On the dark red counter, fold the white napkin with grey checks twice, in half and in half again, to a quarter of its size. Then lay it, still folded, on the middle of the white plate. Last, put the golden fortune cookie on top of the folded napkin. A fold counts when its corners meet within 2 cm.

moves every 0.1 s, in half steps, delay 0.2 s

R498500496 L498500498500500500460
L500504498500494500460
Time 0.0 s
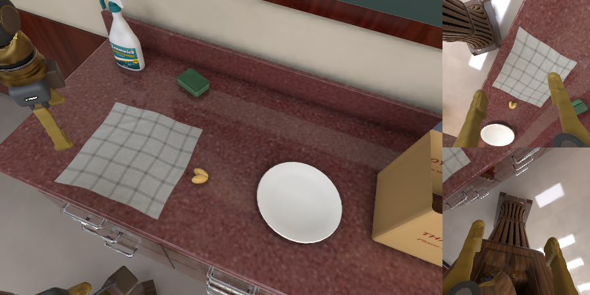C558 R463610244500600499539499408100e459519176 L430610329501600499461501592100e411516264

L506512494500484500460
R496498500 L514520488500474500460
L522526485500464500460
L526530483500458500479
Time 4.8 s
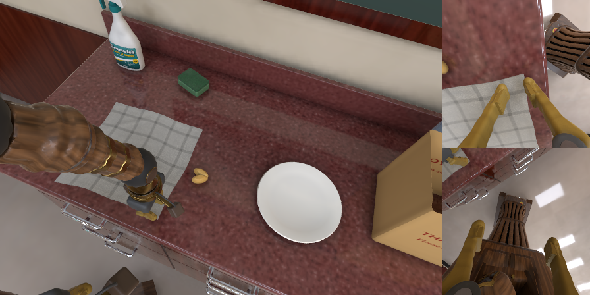C558 R463610244500600499539499408100e459519176 L468666308500600500467500406026e442543279

hold
L496504498
L498518498
L500534498
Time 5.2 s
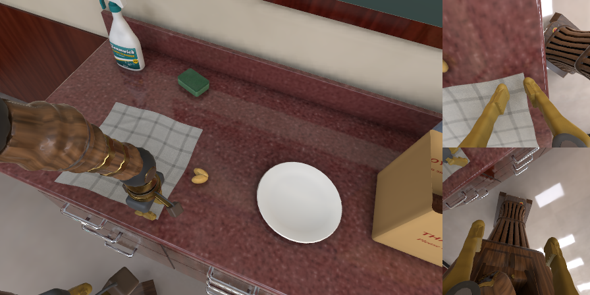C558 R463610244500600499539499408100e459519176 L468666308500600500467500406026e442543279

L500540500
L500536500
L498524500
L496518496
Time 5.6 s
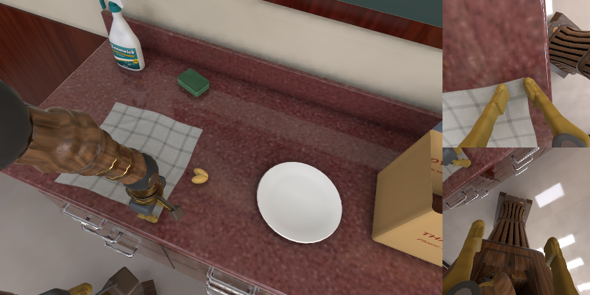C558 R463610244500600499539499408100e459519176 L468672308500600500467500406025e444547282

L496514498
L496510498
L496508498
L496506498
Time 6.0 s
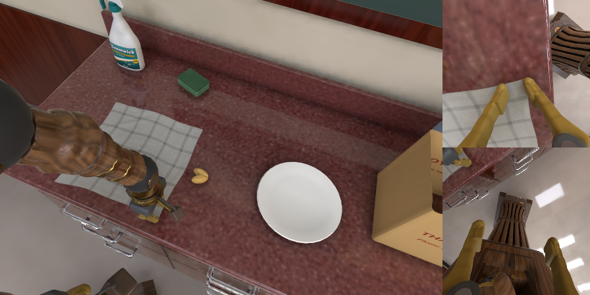C558 R463610244500600499539499408100e459519176 L468672308501600501467501406026e445547282

hold
hold
L496506498500500502490
L496506498500500502490
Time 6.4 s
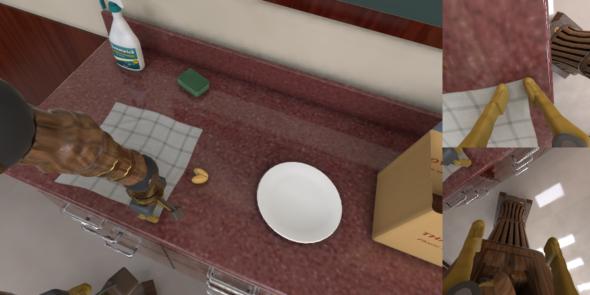C558 R463610244500600499539499408100e459519176 L468672308501600501467501406026e444547282

L496506498498500502490
L496504498498498500500
hold
hold
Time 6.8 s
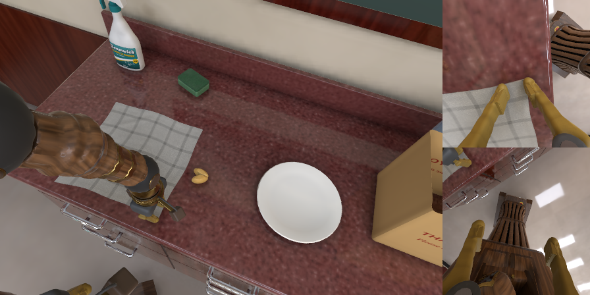C558 R463610244500600499539499408100e459519176 L469672308500600501467501406026e445547281

L496504498500500500491
L496504496500500500492
L496504498
L496504498498500500495
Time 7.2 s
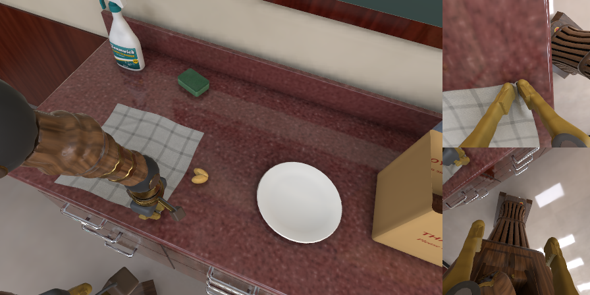C558 R463610244500600499539499408100e459519176 L469672308500600501467501405005e445547282

hold
hold
L496504498
hold
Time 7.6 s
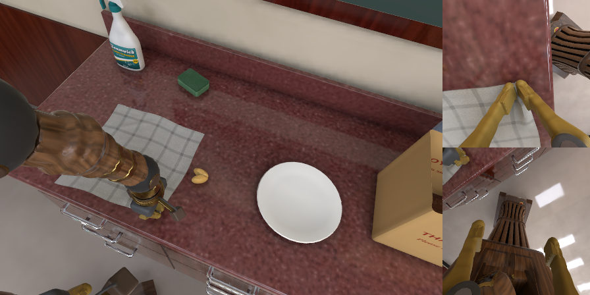C558 R463610244500600499539499408100e459519176 L469672308500600500467500406002e445547282

L496506498
hold
hold
L500484510502500498500
